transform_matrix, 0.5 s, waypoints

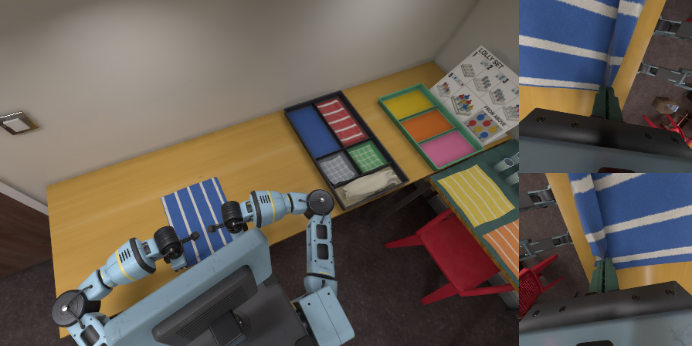R 416 -122 855, -20 0 -98, 98 -1 -20, 2. L 418 103 854, -20 0 -98, -98 1 20, 2. Base. Camera 160 -52 1943, 41 -22 -89, -41 -91 4
right matrix: 0.006 0.979 -0.204 0.416 1.000 -0.006 0.000 -0.122 -0.001 -0.204 -0.979 0.855; gripper: 0.002
left matrix: -0.011 -0.979 -0.202 0.418 -1.000 0.011 0.002 0.103 0.001 0.202 -0.979 0.854; gripper: 0.002
base: 0.000 0.000 0.000

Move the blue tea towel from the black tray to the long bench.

right matrix: 0.006 0.999 -0.034 0.417 1.000 -0.007 -0.001 -0.122 -0.001 -0.034 -0.999 0.838
left matrix: -0.010 -0.999 -0.031 0.418 -1.000 0.010 0.002 0.105 -0.002 0.031 -1.000 0.839; gripper: 0.000
